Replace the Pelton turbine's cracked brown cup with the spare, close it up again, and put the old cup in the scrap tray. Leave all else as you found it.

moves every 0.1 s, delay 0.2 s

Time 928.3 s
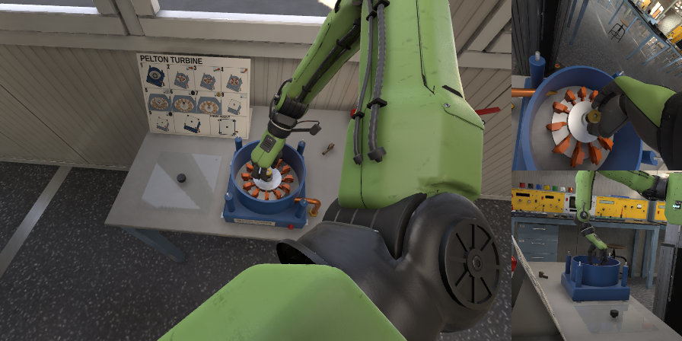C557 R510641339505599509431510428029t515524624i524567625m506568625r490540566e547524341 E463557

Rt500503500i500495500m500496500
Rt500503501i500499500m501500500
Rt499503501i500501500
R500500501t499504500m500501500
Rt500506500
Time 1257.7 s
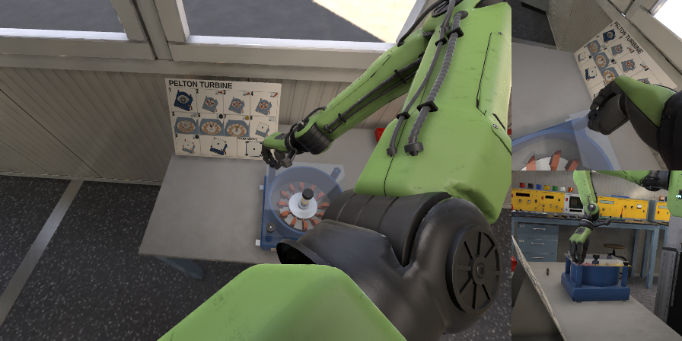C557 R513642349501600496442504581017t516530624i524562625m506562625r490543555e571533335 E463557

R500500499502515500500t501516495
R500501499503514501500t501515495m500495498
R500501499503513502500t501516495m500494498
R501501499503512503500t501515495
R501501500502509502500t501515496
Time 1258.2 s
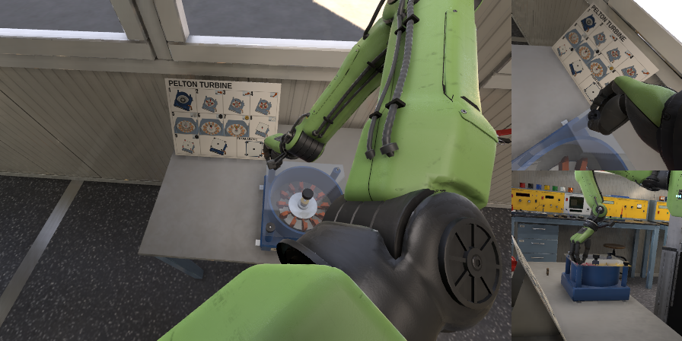C557 R513642349500600499463501593018t516529624i524562625m506562625r490544555e560530339 E463557

hold
hold
R500500500
Rt501507498i499496499m500497499
Rt500499500i500501500m500501500
Rt500498500i500502500m500502500
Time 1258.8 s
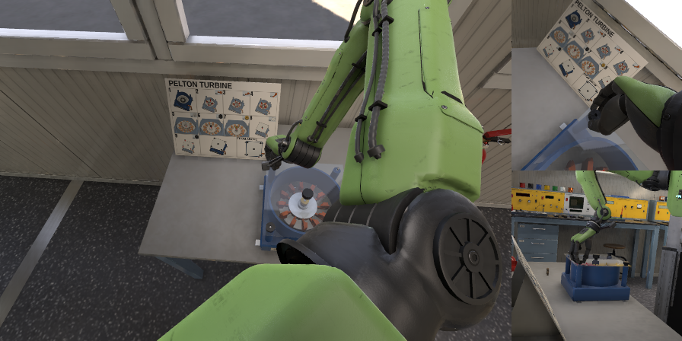C557 R513642350497600502475498597019t515528624i524562626m506562625r490544555e553531342 E463557

Rt500497500i500503500m500503500
Rt500496500i500504500m500504500
R500500500t500491500i500510500m500511500r500498503
Rt500494500m500509500r500497506
Rr500498508
hold
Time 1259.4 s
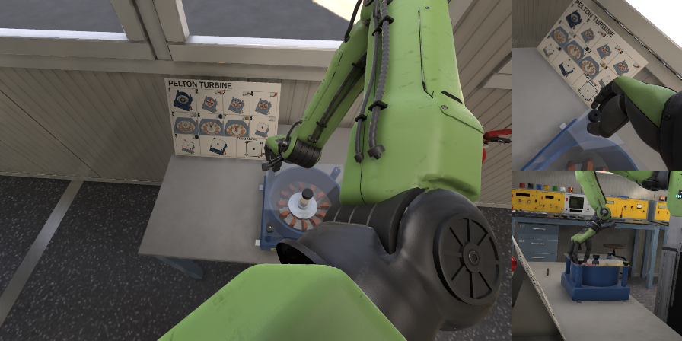C557 R513643350497600502475498597037t515520624i524572626m506572625r490541558e553531342 E463557

Rr500500505
R500500500499496499500
R499500500498491498500
R500499500497488497500
R500499500497487498500
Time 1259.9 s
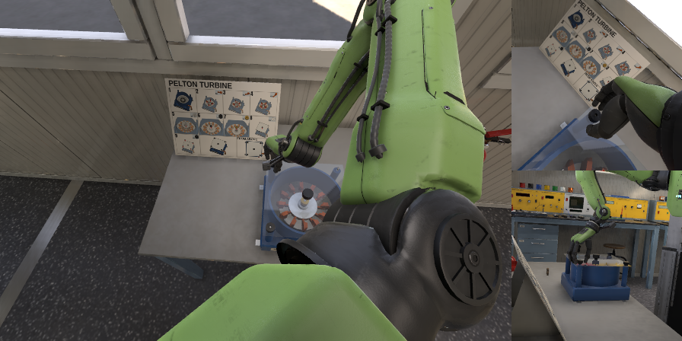C557 R513643349499600500470500595040t515519624i524574626m506574625r490541566e556530341 E463557

R500499501498486499500
R500499501498486499500
R500500500498485500500
R500500500499485501500
R500500499500484502500
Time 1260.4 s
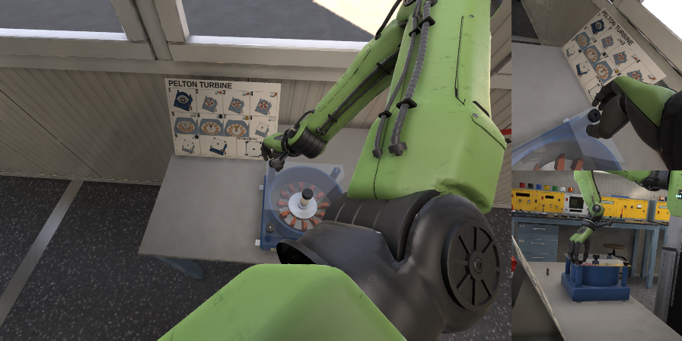C557 R513642349502600496449504586040t515519624i524574626m506574625r490541566e566531337 E463557

R500500499502484502500
R500500499503483502500
R500501499504483501500
R500501499503483500500
R500502500503483499500
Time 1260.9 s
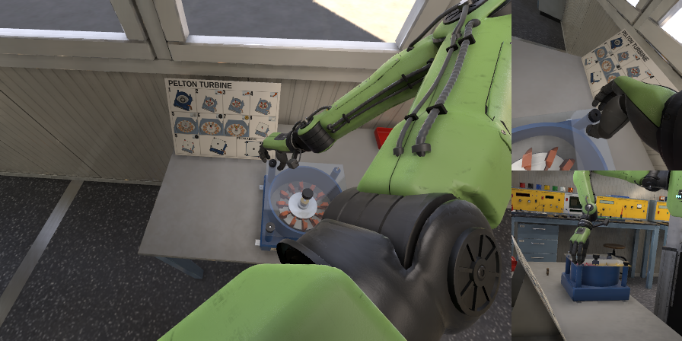C557 R513643349500600500423500564040t515519624i524574626m506574625r490541566e581538329 E463557

R499502501501483500500
R499502500499483501500
R500500501497482502500
R501499501496482502500
R501498501497483500500
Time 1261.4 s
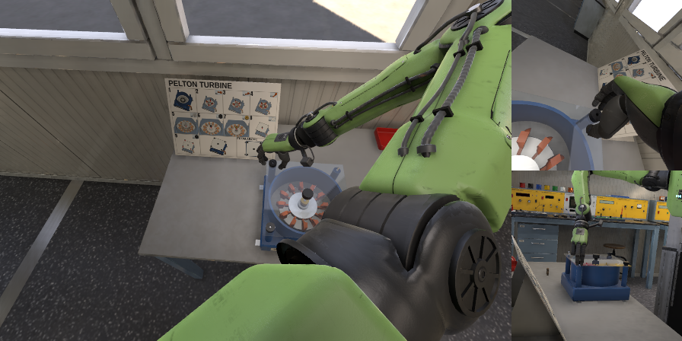C557 R513643349499600500407499537040t516519624i524574626m506574625r490541566e582538329 E463557

R500498500500483499500
R499498499502483498500
R500498499503483497500
R500499499503483497500
R500499499503484497500
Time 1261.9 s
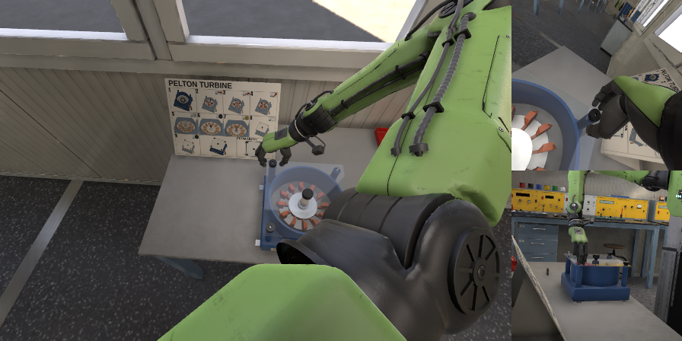C557 R514642348501600500400501506040t515519624i524574626m506574625r490541566e575534332 E463557

R499499499503484497500
R499499499502484497500
R499500499502484497500
R499500500501485497500
R499500500501486498500
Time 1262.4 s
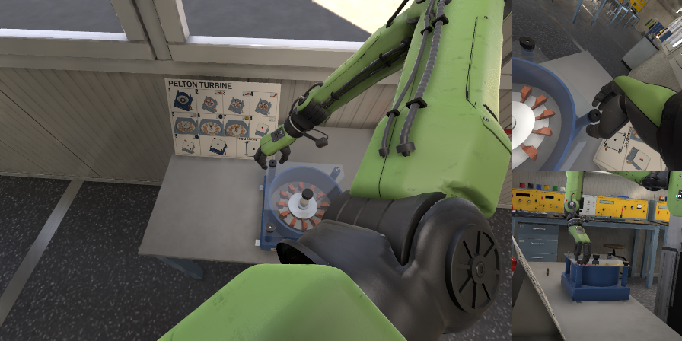C557 R514642348506600506403507476040t515519624i524574626m506574625r490541566e567530336 E463557

R500500500501486498500
R500500499500487498500
R499499500500488498500
R499499500500491499500
hold
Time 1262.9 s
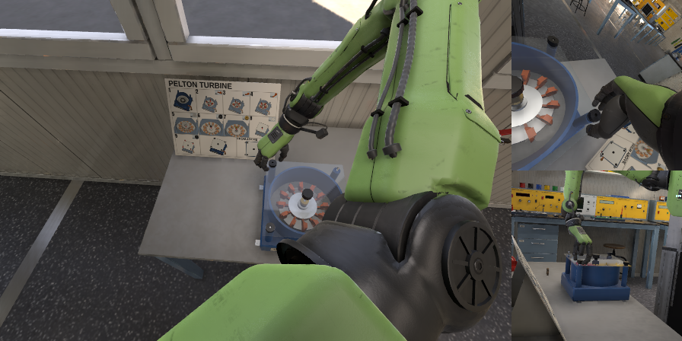C557 R514642348507599509412511453040t515519624i524574626m506574625r490541566e558527339 E463557

R500500500
Rt500501500i500498500m500498500
Rt500505500i500494500m500495500
hold
Ri500494500m500495500
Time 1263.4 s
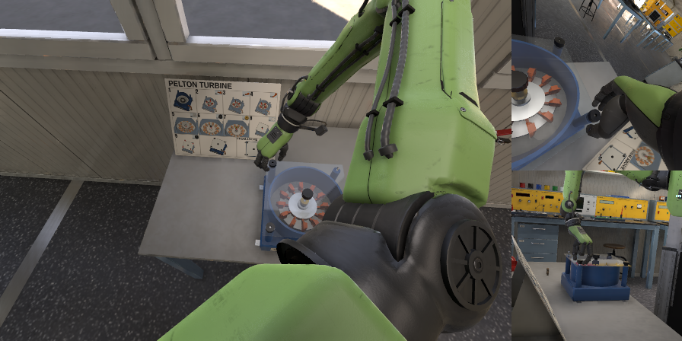C557 R514642348507599509414511450038t515520624i524573626m506573625r490541566e557527340 E463557

Rt499503500i500494500m500495500
Rt499503500i500494500m500495500
Rt500504500i500494500m500495500
Rt500504501i500499500m500495500
Rt500504500m500497500
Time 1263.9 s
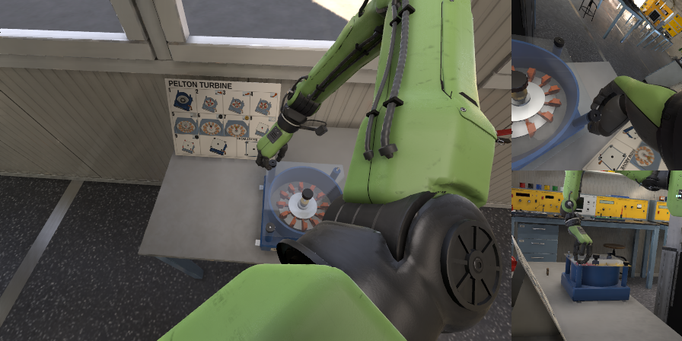C557 R514642348507599509414511450023t515526624i524564626m506564626r490541566e557527340 E463557

Rt500501500i499496499
Rt501509497i499491497m500495497r500500499
Rt501515495i498488496m500492496r500500497
Rt501516495i498489497m500491496
R500500500500504500500t502517495i498489497r500500497
R500501500500509501500t502518494i498488496m500491496r500500497
R501501500500512502500t502519494m500490496
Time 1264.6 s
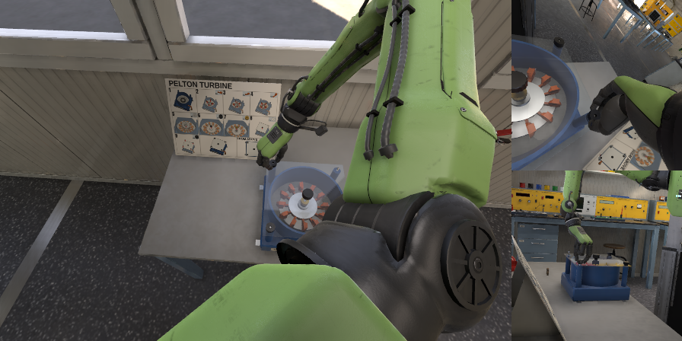C557 R514642348507599509414511450018t515529624i524562626m506562625r490541563e557527339 E463557

R501501501500513502500r500500497
R501500501499514502500m499490496
R501501501499515502500t504519494r500501497
R501501501499515502500
R501501501498516502500
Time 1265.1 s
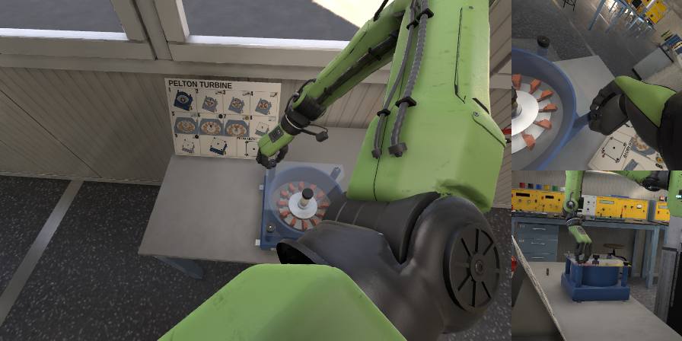C557 R514642348506600507404507471017t514530624i525561625m506562625r490541559e566529337 E463557

R501501501498516503500i497488496r500501498
R501501501498516503500
R501501501497517503500
R501502501497517503500
R501502500497517503500
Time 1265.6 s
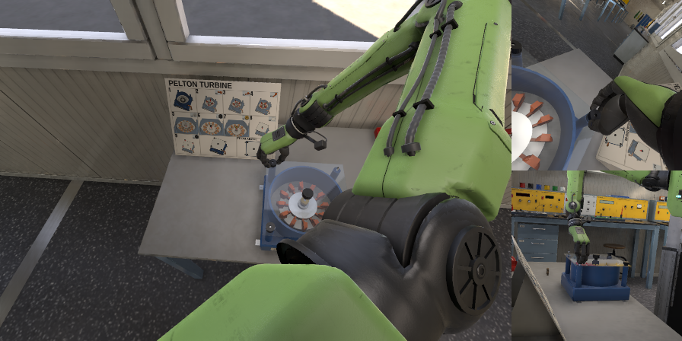C557 R514642349502600502400502500017t515530624i524561626m506562625r490542556e574533333 E463557

R501503500497518503500
R500504500499518501500
R500504500502518500500
R500503499504518499500
R501502499504518498500i498490497m500493498
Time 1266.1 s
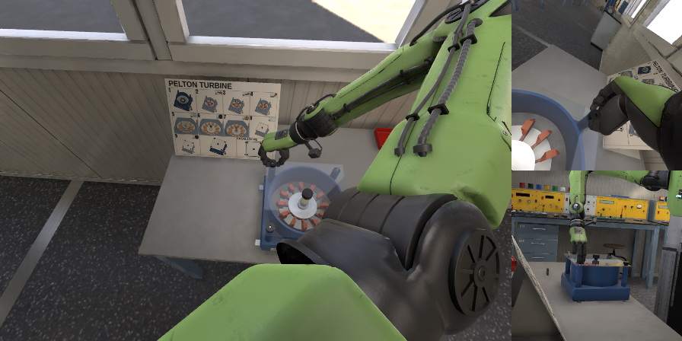C557 R513643349499600499405499531017t515529624i524560625m506560624r490543556e581537330 E463557

R501501499501517499500
R501500500498517500500t502521493
R501500500497518500500
R501500500496518500500
R501500500497517499500
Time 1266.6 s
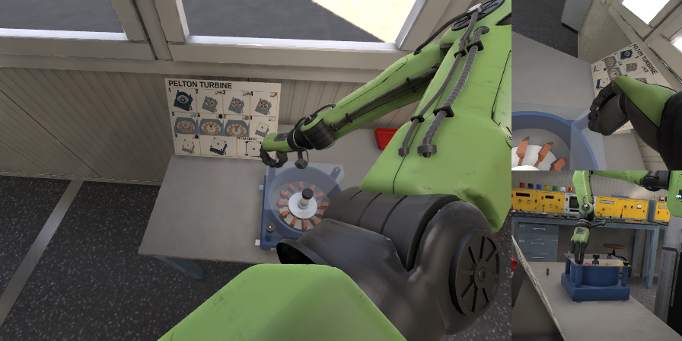C557 R513642349500600501420500559017t515529624i524560626m506561625r490543556e581538329 E463557

R501500500497517498500
R500500500498516498500
R500500500499516498500
R500500500500516499500
R500500499501515499500
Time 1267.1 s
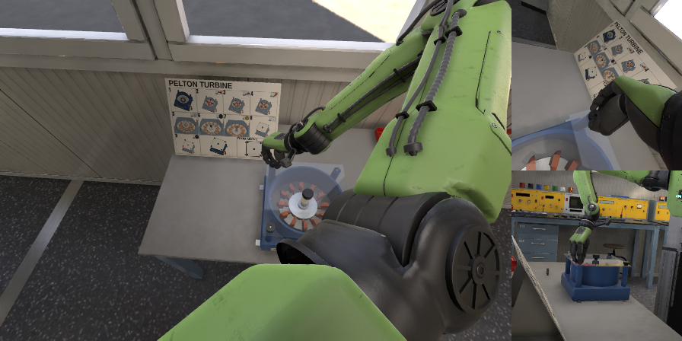C557 R513642349501600496442504581017t515529624i524561626m506561625r490543556e571533335 E463557

R500500499502514500500
R500501499502514501500
R501501499502513502500
R501501499503512503500
R501501499502509502500
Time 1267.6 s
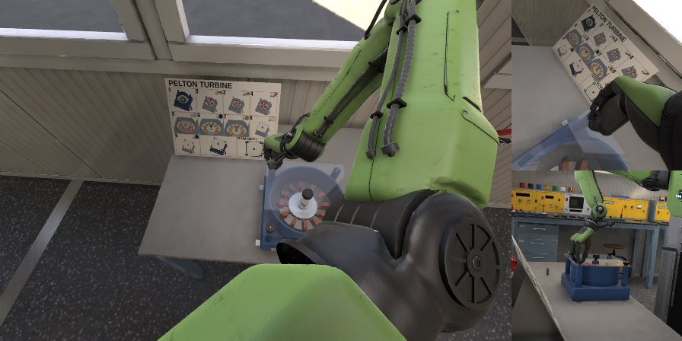C557 R513642349500600499466501594017t515529624i524561626m506561625r490543556e558530340 E463557

hold
hold
hold
hold
Rt502513496i499492497m500494497
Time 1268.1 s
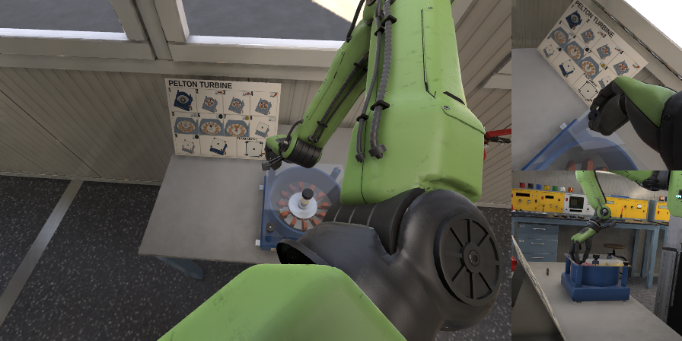C557 R513642349497600502475498597017t515530624i524561626m506561625r490543556e554531341 E463557

Rt500503499i500498499m500499499
Rt500499500i500501500m500501500
Rt500498500i499502500m500502500
Rt500497500i499503500m500503500
Rt500495500i499507500m500506500r500500501
Rt500491500i500513499m500511500r500499505
Rt500494500i500510499m500509500r500499506
Rt500497501i500505500m500505500r500499505
